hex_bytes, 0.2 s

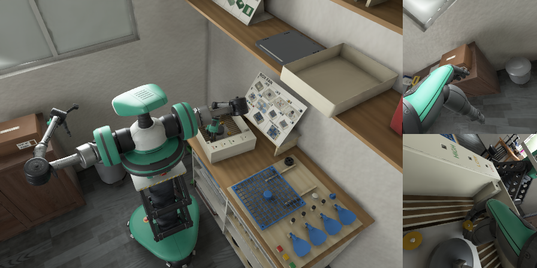R 84 1460 1282, 0 100 0, -30 0 -95, 19, tips 15 31 124, 24 64 125, 6 65 125, -10 40 64, -21 39 58. L -785 1176 1092, 0 100 0, 77 0 -64, 96, tips 15 12 123, 21 -106 124, 4 -106 125, -13 -107 122, -28 -104 102. Base. Camera 2271, 0 74 67, 100 1 0

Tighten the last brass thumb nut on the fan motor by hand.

8057FC7FD7F97FDD3AF7480B85C7E17FF7DE7F97F57DA7F18008007E980180D7EF800800800800800800000800800800800800800800800800800800800800800800800800800
